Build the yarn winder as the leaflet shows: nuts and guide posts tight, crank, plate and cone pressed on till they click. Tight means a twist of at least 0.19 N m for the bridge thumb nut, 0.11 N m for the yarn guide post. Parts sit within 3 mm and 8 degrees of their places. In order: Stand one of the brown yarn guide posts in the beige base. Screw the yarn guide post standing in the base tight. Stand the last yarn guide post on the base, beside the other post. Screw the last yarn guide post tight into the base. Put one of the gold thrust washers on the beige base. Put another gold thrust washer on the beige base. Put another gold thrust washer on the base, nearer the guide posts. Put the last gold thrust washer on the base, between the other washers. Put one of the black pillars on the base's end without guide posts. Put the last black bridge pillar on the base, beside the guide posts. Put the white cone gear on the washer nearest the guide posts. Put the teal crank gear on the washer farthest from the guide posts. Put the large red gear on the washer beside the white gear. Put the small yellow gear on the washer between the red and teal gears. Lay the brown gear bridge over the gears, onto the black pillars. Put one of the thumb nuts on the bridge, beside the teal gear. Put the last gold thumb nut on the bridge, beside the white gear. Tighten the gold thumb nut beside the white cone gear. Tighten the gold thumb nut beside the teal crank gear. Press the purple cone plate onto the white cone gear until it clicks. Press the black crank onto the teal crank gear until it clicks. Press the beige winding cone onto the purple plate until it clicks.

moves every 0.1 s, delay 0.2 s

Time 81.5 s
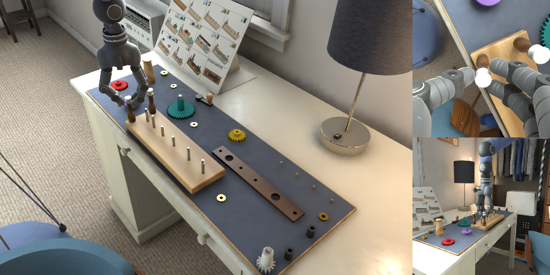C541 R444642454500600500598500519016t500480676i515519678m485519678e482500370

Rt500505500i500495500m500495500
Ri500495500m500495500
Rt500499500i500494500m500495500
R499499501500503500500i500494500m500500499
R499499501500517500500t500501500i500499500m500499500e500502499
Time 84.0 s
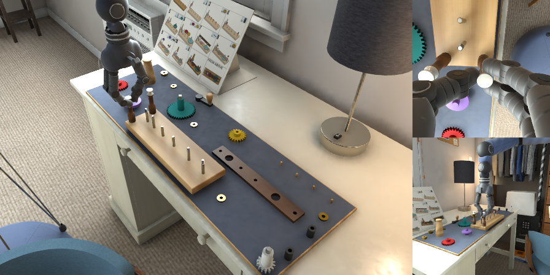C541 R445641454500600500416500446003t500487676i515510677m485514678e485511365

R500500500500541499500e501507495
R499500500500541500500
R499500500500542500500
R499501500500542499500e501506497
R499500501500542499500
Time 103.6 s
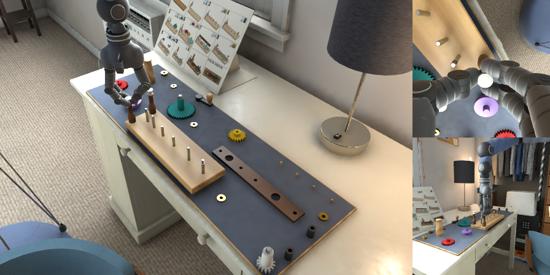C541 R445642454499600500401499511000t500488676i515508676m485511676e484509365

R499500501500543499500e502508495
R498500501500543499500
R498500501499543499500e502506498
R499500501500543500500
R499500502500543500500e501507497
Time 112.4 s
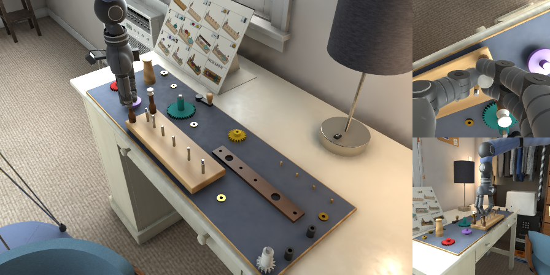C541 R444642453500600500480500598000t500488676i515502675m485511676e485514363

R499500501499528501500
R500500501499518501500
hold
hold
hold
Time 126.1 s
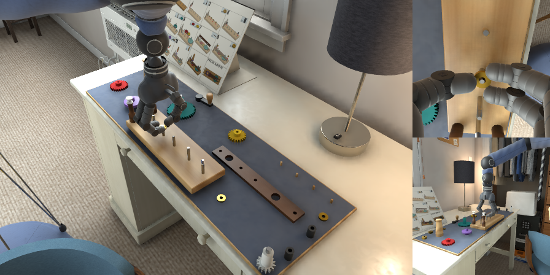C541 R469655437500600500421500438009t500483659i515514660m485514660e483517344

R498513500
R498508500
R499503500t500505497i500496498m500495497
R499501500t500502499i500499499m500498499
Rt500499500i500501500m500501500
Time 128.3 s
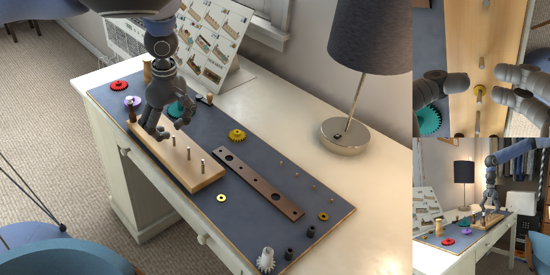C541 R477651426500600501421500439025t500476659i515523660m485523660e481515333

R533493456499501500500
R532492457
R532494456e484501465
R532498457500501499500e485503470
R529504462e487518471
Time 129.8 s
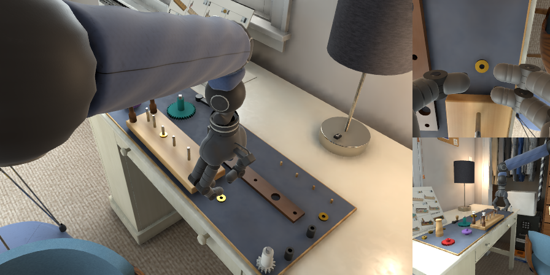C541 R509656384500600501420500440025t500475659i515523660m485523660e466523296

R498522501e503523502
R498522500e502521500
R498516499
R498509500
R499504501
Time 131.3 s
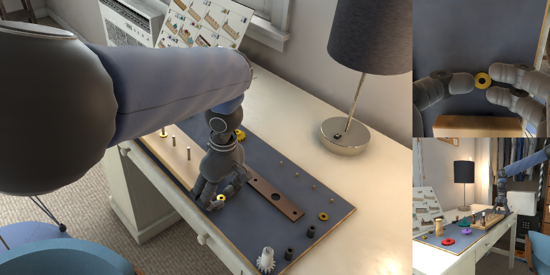C541 R509669384500600501420500440011t500482659i515516660m485516660e468532297

Rt500500499i500499499m500499499
Rt500503497i500497498m500497498
Rt500505496i500495497m500495497
Rt500506496i500495497m500494497
R499498500t500507497i500494497m500493497
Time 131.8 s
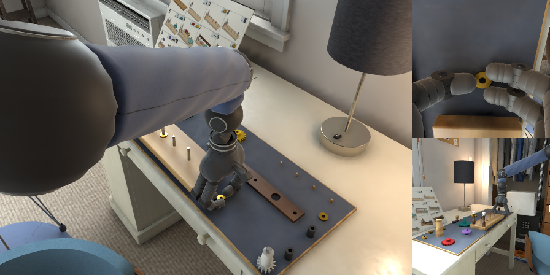C541 R509669384500600501420500440009t500483658i515514660m485514660e468532297

R499497500
hold
hold
R499497501
R499495501
R499493501
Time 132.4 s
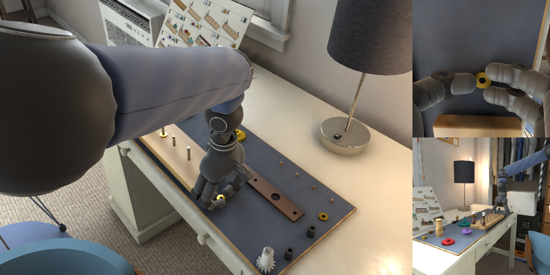C541 R509669384500600501420500440008t500483659i515514660m485514661e468532297

R499490500
R499485500
R499482500
R499487501
R499494501
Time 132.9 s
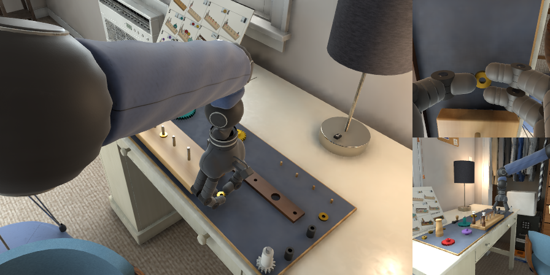C541 R509665384500600501420501440008t500483659i515514660m485514661e467531296

hold
hold
R497489501
R496477503
R491468510e500487503
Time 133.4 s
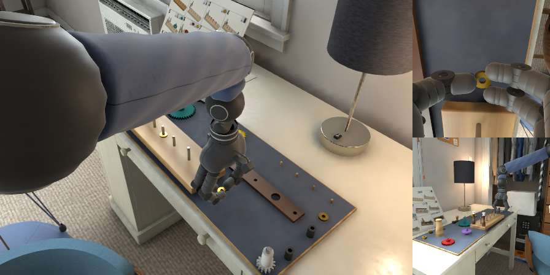C541 R509662384500600501420501440008t500483659i515514660m485514661e467530296

R486467519
R479471528
R474478535
R471486539499499501500e514492527
R470492539e515494530
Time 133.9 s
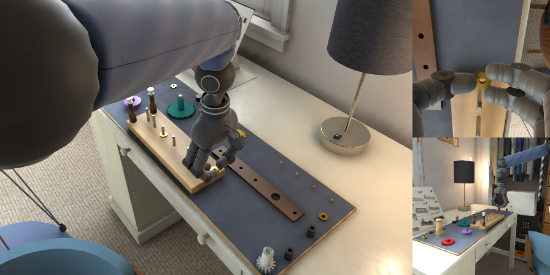C541 R502647394501600501420501440008t500483659i515514660m485514661e468523299

R473497534e512497524
R478501527
R486507517
R494511507
R498508501
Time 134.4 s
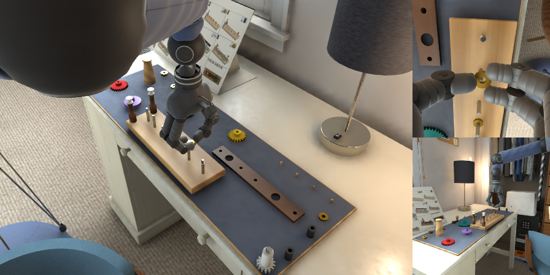C541 R489645411500600500420500439008t500483659i515514660m485514661e474521313

R499502500
hold
hold
R499501501
R499504501
R499505501
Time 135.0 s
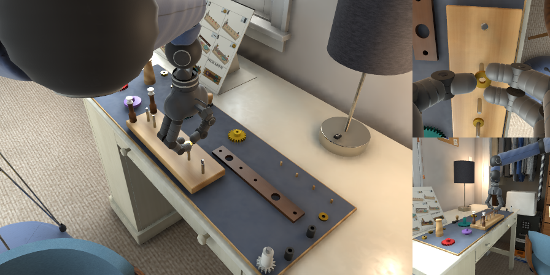C541 R489648412500600500420500439008t500483659i515514660m485514661e475523313

R498504501
R498504501
R499505501
R499503501
hold
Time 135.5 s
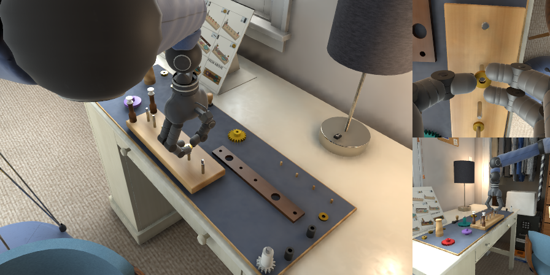C541 R489652412500600500420500439008t500483659i515514660m485514661e476525314

Rm500493495
hold
R499500500
R499507500
R499514500
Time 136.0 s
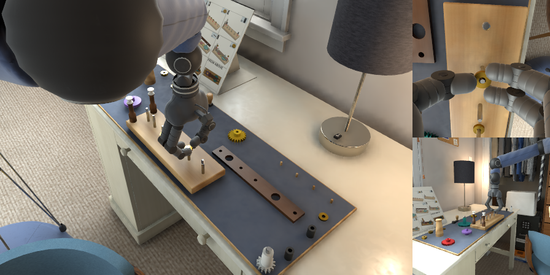C541 R489653412500600500420500439008t500483659i515514660m485514660e476525314

R499518501
R499517501e502507502
R499511501
R499504501t500505497i500496498m500494497
R499501500t500502499i500498499m500498499
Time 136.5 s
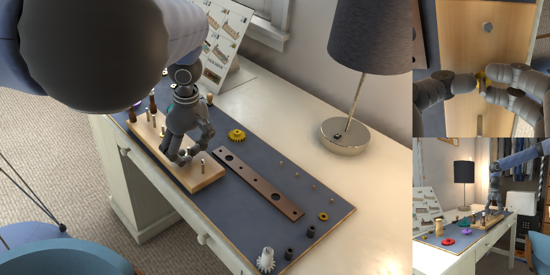C541 R489661412499600500420500439008t500483659i515514660m485514660e477528316

Rt500499500i500501500m500501500
Rt500497500i500502500m500502500
Rt500496500i500504500m500504500
Rt500495500i500506500m500505500
R498498501m500505500
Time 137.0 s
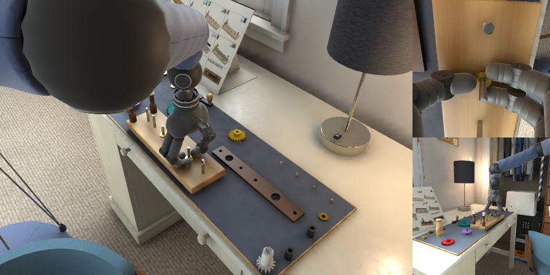C541 R489662412500600500420500439011t500482659i515515660m485515660e477529316

hold
Ri500502500
hold
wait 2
R499489500
R499479500t500498500i500502500m500502500
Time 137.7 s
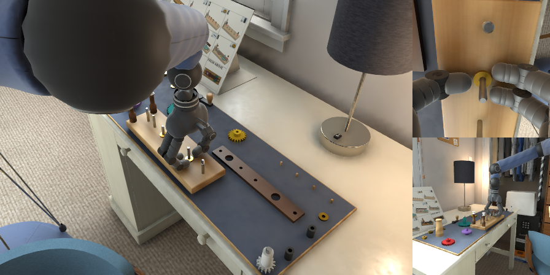C541 R489662412500600500420500439021t500477659i515521660m485521660e477529316

R498468503
R496463509m500502500
R495466525e505482516
R492475540
R491484550
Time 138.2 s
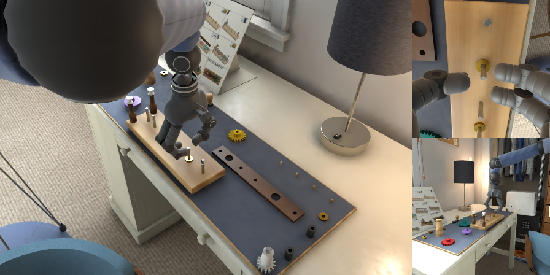C541 R488648415500600501420501439025t500476659i515523660m485523660e477522317

R490491553
R489495554e513498551
R489497554e511498552
R489497554e509501550
R490497553e507503548
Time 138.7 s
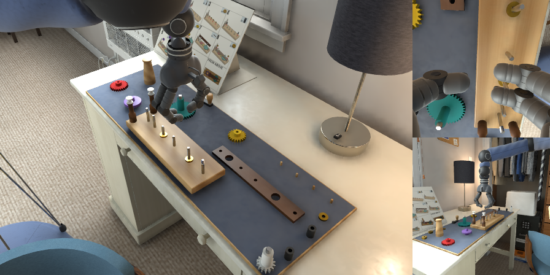C541 R484643439499600500420500439025t500475659i515523660m485523660e483519339

R490497553501501499500e504502551
R490498554e502499551
R489498554e498487555
R489497553500500500500e495485557
R489498554
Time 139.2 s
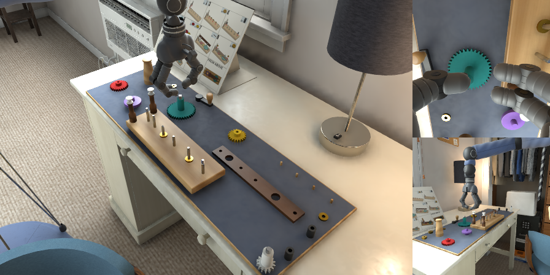C541 R479642471500600500420500440025t500475659i515523660m485523660e485516374

R490501553
R490506552
R490511549501501499500
R491519541e492515541
R493524531e494519531
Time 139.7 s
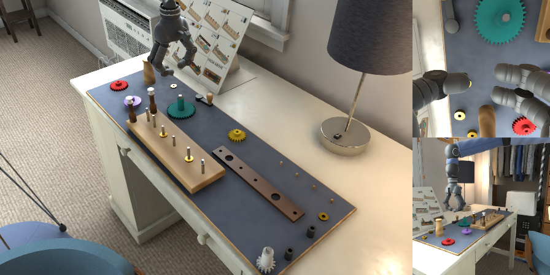C541 R474644499499600500420499440025t500475659i515523660m485523660e482518403

R495524518e497519518
R497521508
R499511502
R499503500
hold
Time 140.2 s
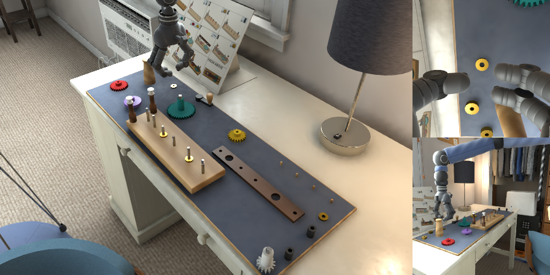C541 R471655511500600500419500441025t500475659i515523660m485523660e479524413

hold
R499509500
R498519500
R498524500
R498522500
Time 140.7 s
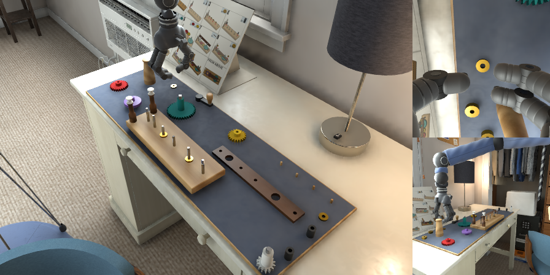C541 R471659511500600500419500441025t500475659i515523660m485523660e480528414

R498516500
R499509500
R499505500
R499504500
hold
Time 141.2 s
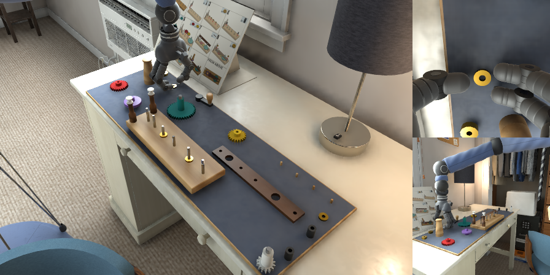C541 R471668511500600500419500441025t500475659i515523660m485523660e480533415

hold
Rt500505500i500496500m500496500
Rt500506500i500495500m500495500
Ri500495500m500495500
Rt500503500i500495500m500495500
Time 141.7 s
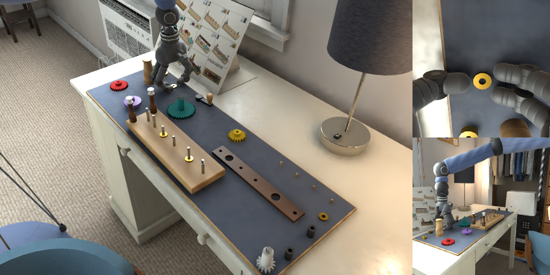C541 R471669511500600500419500441024t500476659i515522660m485522660e480534415

Rt500503500i500495500m500495500
Ri500495500m500495500
Rt500503500i500496500
Rt500500499i500499499m500499499
Rt500502498i500498498m500498498
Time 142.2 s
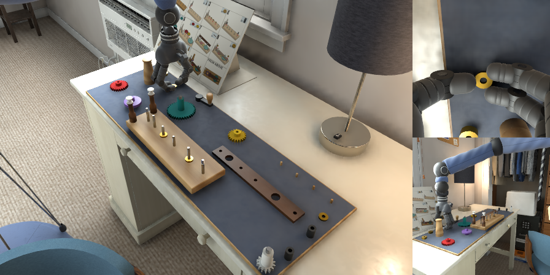C541 R471669511500600500419500441009t500483659i515514660m485515660e480534415

hold
Rt500503499i500497499m500497499
hold
R498498500t500504499i500496499m500496499
Rt500504498m500496498
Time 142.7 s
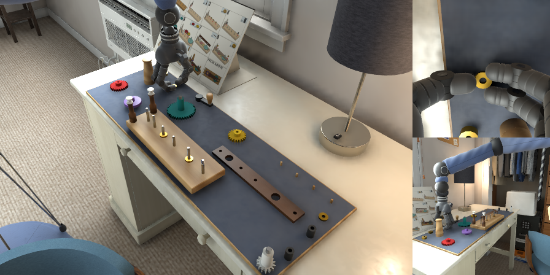C541 R471669511500600500419500441009t500483658i515514660m485514660e480534415

R499498501
R499497501t500505497i500495497m500494497
R499495500
R499493500t500506497i500494497
R499491500
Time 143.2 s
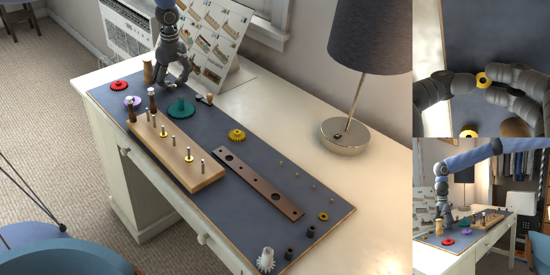C541 R471668511500600500419500441008t500483658i515513660m485514661e480533414

R499486500t500507496m500493497
R499483501
R499487501
hold
hold
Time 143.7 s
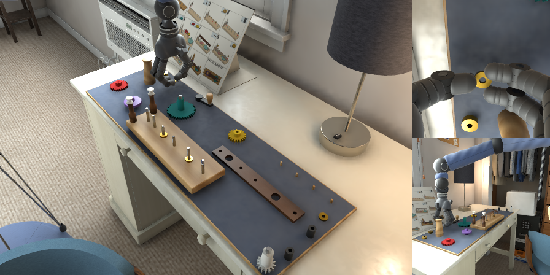C541 R471663511500600501419501441008t500483659i515513660m485514661e480530414

hold
R499488498e500491498
R499477494
R497468486
R495467476
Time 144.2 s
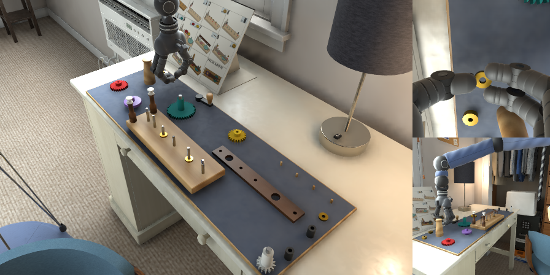C541 R471659511500600501419501441008t500483659i515513660m485514661e480528413

R494469466
R494473458499499501500
R492478453
R492481451e506487453
R491485450e504488454
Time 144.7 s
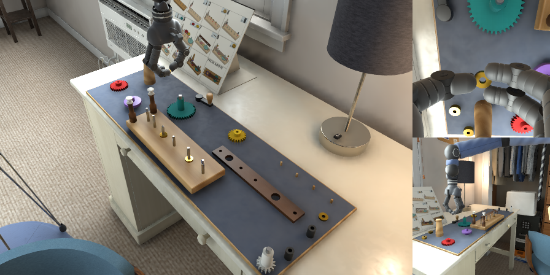C541 R469643491500600501420501440008t500483659i515513660m485514661e484516392

R491487451e503490452
R492490450499499501500e501494453
R493492450
R493498450
R493507453
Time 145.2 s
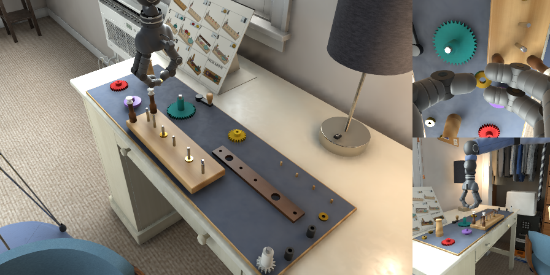C541 R465637467500600501420501439008t500483659i515513660m485514661e485511371

R495517465
R496524478e501515483
R497523489
R498517496
R498509499
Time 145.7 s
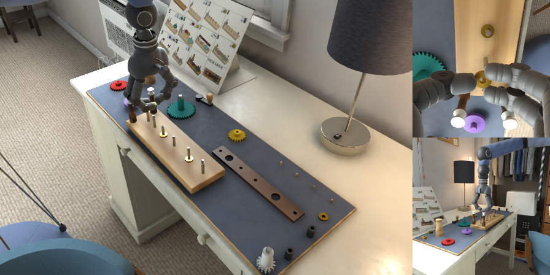C541 R463645448499600501421500439008t500483659i515513660m485514661e484515352

hold
hold
hold
R498501500
R498504500
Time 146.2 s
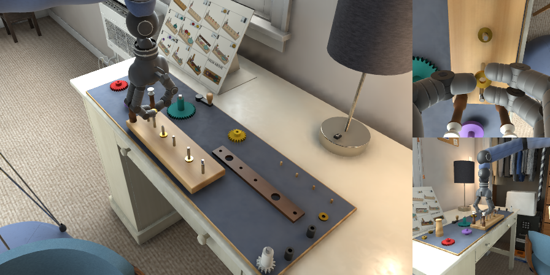C541 R463648447499600500420500439008t500483659i515513660m485514661e485518352

R498505500
R499504500
R499505500
R499505500
R499504500
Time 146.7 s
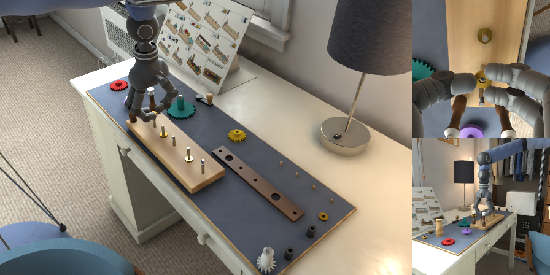C541 R462651447499600500420500439008t500483659i515513660m485514661e485520352

hold
hold
hold
R499506500
R500515500
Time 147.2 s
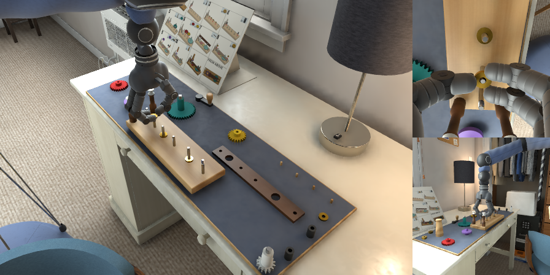C541 R462653447499600500420500439008t500483659i515513660m485514661e485521352

R500519500
R499517500e501512503
R499512500e501506500
R499505500m500493496
Rt500504497i500497498m500496497
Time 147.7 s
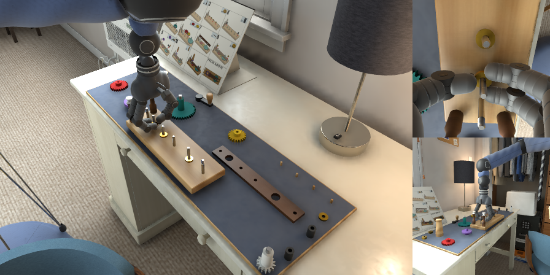C541 R462661447499600500420499439008t500483659i515513660m485514661e486525354

Rt500499499i500504499m500502498
Rt500495500i500508500m500506499
R499499500t500494501i500509501m500507500
Ri500506501
Ri500502500
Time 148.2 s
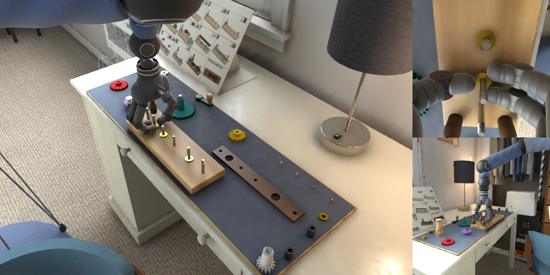C541 R462662447499600500420500439015t500481658i515518660m485517660e486526354

Rm500501500
hold
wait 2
R499490501
R500480500t500499500i500502500m500502500
R503470498500499499500
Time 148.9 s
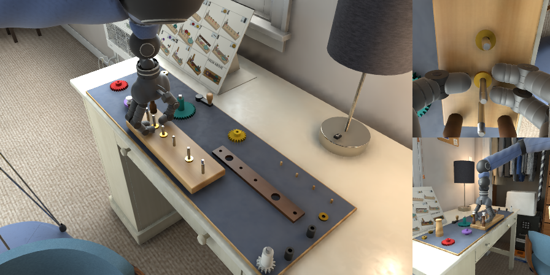C541 R462661447499600500420500439022t500477659i515521660m485521660e486526354

R508466494500498499500
R522474484500495500500e494485472
R535487473500492501500e492491466
R542496469500490501500e492496464
R543500469500488500500
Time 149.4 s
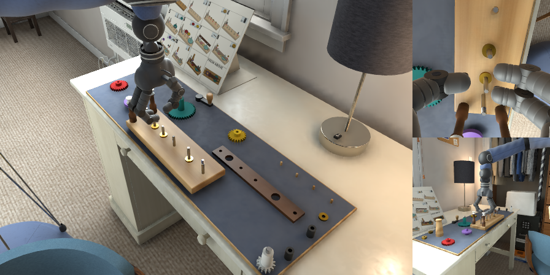C541 R472648440500600501425500434024t500476659i515523660m485523660e483517342

R543501470500487499500
R542500470499487499500
R542500469499486499500e493499476
R542501468500486499500e493500479
R542501468500485499500e493499480
